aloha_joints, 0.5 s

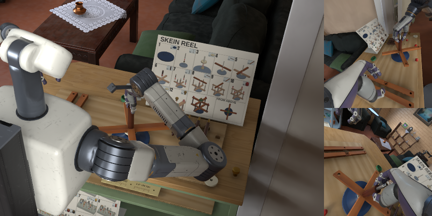R joints 55 36 -51 122 54 -85 30, 491 -66 890, 1 1 -100, 79 62 1, 15, tips 14 32 124, 24 63 125, 6 60 124, -10 43 56, -22 42 51. L joints 99 78 -97 115 114 -55 -2, 457 252 931, -22 -27 -94, -78 62 0, 35, tips 15 -22 124, 24 -72 125, 6 -72 126, -10 -40 66, -21 -39 60. Torso joints 592. Base. Camera -631 -614 1928, 72 28 -64, 40 -92 6
[1.731, 1.367, -1.697, 2.005, 1.987, -0.953, -0.032, 0.36, 0.015, -0.022, 0.124, 0.024, -0.072, 0.125, 0.006, -0.072, 0.126, -0.010, -0.040, 0.066, -0.021, -0.039, 0.060, 0.967, 0.629, -0.892, 2.126, 0.934, -1.482, 0.525, 0.15, 0.014, 0.032, 0.124, 0.024, 0.063, 0.125, 0.006, 0.060, 0.124, -0.010, 0.043, 0.056, -0.022, 0.042, 0.051, 0.592, 0.000, 0.000, 0.000]

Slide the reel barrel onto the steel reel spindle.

[1.731, 1.367, -1.697, 2.005, 1.987, -0.953, -0.031, 0.37, 0.015, -0.022, 0.124, 0.024, -0.072, 0.125, 0.006, -0.072, 0.125, -0.010, -0.040, 0.065, -0.021, -0.039, 0.060, 0.966, 0.630, -0.893, 2.126, 0.934, -1.481, 0.525, 0.36, 0.015, 0.020, 0.124, 0.024, 0.075, 0.125, 0.006, 0.074, 0.125, -0.010, 0.042, 0.058, -0.022, 0.041, 0.055, 0.592, 0.000, 0.000, 0.000]
